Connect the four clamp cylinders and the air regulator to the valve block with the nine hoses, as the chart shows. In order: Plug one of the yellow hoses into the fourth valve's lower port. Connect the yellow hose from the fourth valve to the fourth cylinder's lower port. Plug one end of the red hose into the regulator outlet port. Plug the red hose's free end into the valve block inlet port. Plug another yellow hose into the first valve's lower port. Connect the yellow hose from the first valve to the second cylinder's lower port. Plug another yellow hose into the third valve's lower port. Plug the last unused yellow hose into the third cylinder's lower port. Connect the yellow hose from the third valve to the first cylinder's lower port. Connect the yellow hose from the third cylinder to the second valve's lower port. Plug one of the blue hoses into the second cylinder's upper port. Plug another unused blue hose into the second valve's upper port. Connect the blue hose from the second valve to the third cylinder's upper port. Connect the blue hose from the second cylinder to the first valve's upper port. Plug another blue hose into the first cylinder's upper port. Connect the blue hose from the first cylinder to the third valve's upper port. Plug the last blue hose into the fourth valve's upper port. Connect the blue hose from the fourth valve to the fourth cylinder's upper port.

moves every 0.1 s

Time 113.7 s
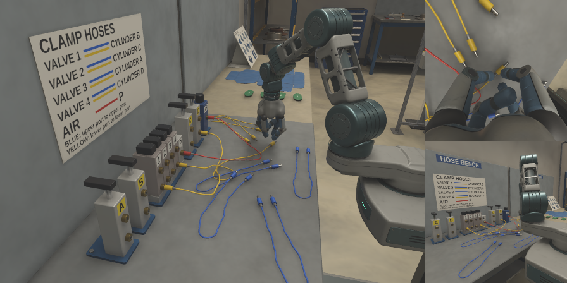C528 R557643524506600506573500432017t500482658i526500659m500518657r523500599e578535468

hold
Ri506500499
Ri506500499
Ri507500499
Ri508500500
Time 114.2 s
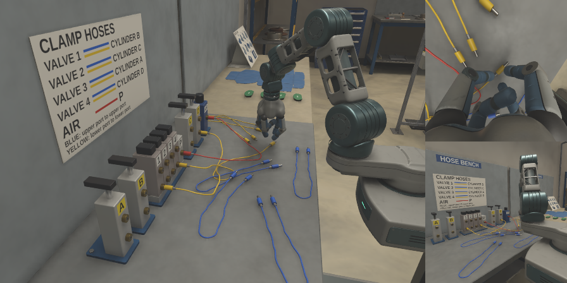C528 R557643524506600506573500432017t500482658i536500658m500518657r523500599e578535468

Ri506500500
hold
hold
R501505499
R501511499500499499500
R501516499
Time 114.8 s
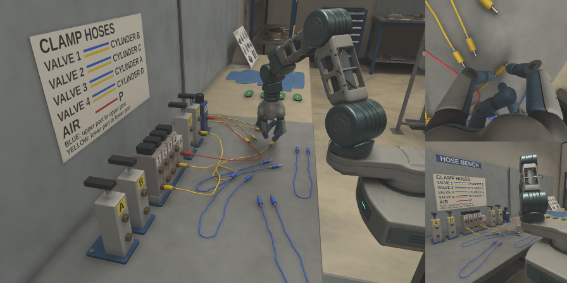C528 R558645524506600506574500432017t500482658i541500658m500518657r523500599e578535469

R500517499500499500500
R501514500
R501510500
R500506500
R500504500
